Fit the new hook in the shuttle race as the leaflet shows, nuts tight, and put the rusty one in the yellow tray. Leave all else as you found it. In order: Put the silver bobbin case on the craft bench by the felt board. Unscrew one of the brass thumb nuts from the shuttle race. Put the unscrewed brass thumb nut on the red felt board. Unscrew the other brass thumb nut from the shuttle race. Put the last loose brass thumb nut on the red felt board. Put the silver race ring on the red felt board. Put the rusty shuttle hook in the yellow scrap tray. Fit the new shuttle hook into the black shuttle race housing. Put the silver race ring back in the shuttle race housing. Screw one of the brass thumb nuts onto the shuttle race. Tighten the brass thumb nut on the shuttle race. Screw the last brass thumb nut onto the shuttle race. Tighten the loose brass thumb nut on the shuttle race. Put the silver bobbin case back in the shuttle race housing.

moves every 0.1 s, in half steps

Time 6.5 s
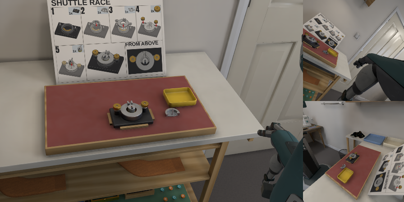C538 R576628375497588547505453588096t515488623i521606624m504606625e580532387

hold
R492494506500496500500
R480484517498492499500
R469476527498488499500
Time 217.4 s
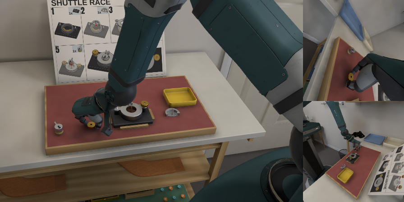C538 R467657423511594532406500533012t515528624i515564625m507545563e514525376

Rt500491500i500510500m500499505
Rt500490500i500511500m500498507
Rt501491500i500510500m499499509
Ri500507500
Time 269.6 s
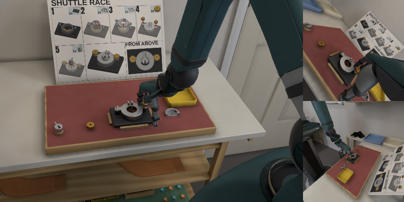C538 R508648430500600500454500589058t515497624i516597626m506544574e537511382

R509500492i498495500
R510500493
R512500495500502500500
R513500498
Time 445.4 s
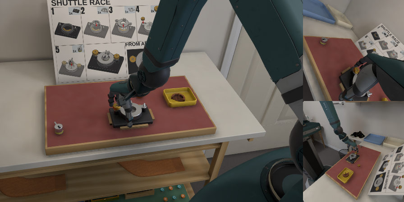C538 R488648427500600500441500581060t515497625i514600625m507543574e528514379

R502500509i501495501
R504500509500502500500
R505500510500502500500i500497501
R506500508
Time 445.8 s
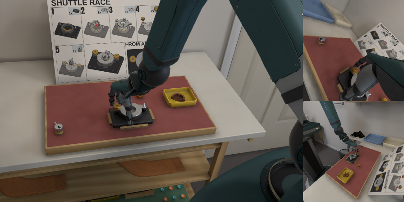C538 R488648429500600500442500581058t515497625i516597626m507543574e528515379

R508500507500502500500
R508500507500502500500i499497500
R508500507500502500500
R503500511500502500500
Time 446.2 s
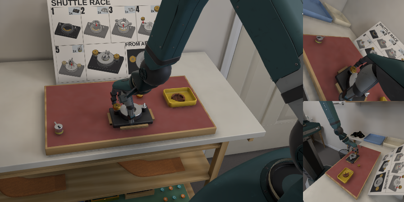C538 R489648430500600500443500582058t515497625i516596625m507543574e529515380

R497500516i499497500
R496498513i499499500
Ri500501500
Ri500502500
R502500501
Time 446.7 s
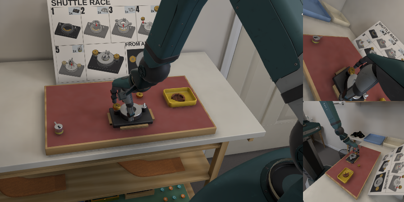C538 R489648433500600500443500582058t515497625i515596625m507543574e529515381

Ri500501500
hold
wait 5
R498500501503494497500
R493500502507486492500
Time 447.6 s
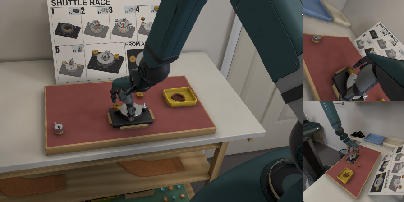C538 R489648433501600502441499581058t515497625i515596625m507543574e529515381

R491500504510478488500
R490500505513472485500
R490502505515470486500
R489502503515470486500
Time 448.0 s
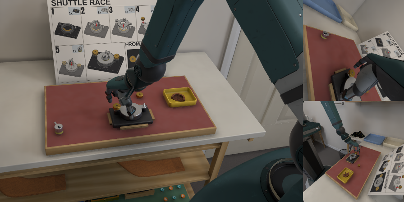C538 R487648434509599510428499570058t515497625i515596625m507543574e528516381

R489502503517470486500
R491500504518470487500
R491500504520470487500
R491500504520470487500
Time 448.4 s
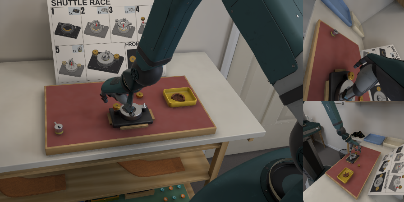C538 R485648436515595526415499553058t515497625i515596625m507543574e526517380

R493502502518474489500
R496502501515480492500
R498502501509488496500
R498500501504496499500
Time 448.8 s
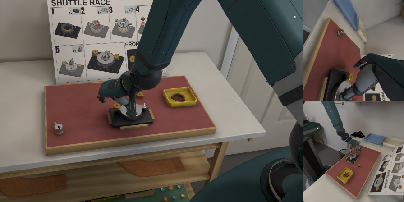C538 R484648437517591538408500540058t515497625i515596625m507543574e525518380

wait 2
Rt500504500i501496500
hold
Ri500496500
Rt500503500i500496500
Rt500503500i500495500
Rt500503500
Rt500503500i500495500
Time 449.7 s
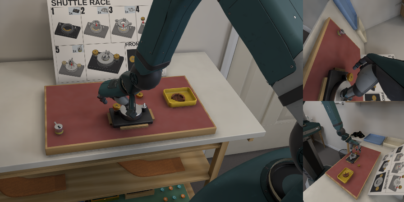C538 R484648437517591538408500540047t516504625i516587625m507543574e525518380

Rt500503500i500495500
Rt500503500i500495500
Rt500503500i500495500
Rt500503500i500495500
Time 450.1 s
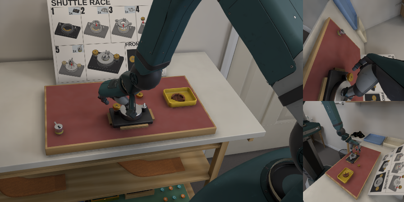C538 R484648437517591538408500540041t516507625i516581626m507543574e525518380

Rt500503500i500495500
Rt500503500i500495500
Rt500503500i500495500
Rt500503500i500495500
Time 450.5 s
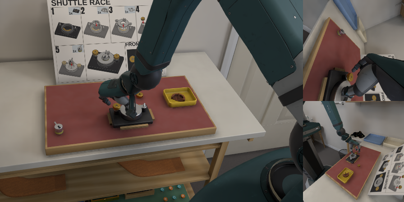C538 R484648437517591538408500540036t515509625i516576626m507543574e525518380

Rt500504500i500495500
Rt500504500i500495500
Rt500504500i500495500
Rt500505500i499495500
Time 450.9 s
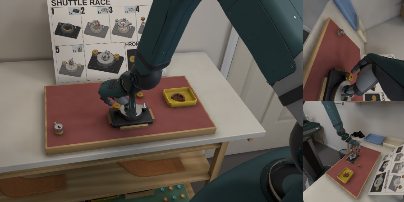C538 R484648437517591538408500540028t515514625i516569626m507543574e525518380

Rt500505500i499495500
Rt500505500i500494500
Rt500506500i500494500
Rt500506500i501494500
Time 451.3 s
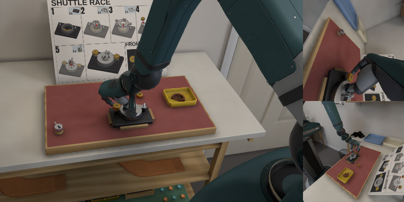C538 R484648437517591538408500540019t515520625i515564626m507543574e525518380

Rt500506500i500499500
Rt500506499i500500499
Rt500506500
Rt500506500
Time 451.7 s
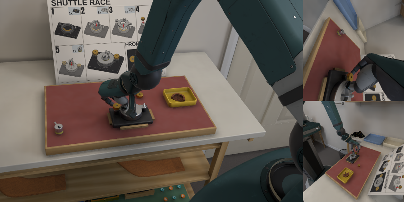C538 R484648437517591538408500540013t515526624i515564625m507544574e525518380

hold
Rt501505500
Rt501506500
Rt501507498i501494498
Rt502518494i503482494m500500498
Rt503528488i505471488m500500497
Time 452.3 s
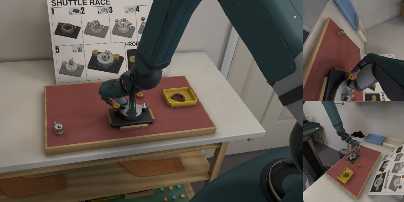C538 R484648437517591538408500540008t515530624i515564625m507544574e525518380

Rt504531487i506470487
Ri505470487m500500497
Rm500500497
Rm500500497
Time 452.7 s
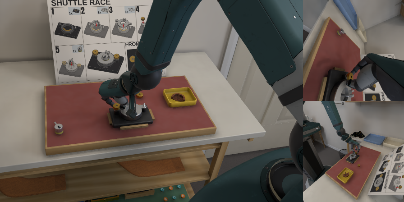C538 R484648437516591538408500540007t513531624i516562625m507544569e525518380

Rm500500497
hold
R501500498498500499500t506531487m500500497
R500498500493508502500
R500498500485518508500m500500497
